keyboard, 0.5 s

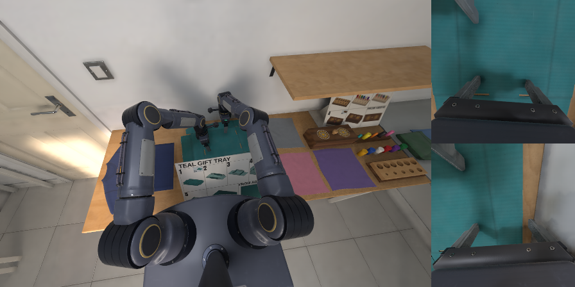R 53 790 642, 1 100 -5, -20 5 98, 110. L -49 792 502, 21 98 3, 15 0 -99, 100. Base. Head -8 58. Camera 809, 0 85 53, 100 0 0

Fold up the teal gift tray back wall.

R> f2 w1
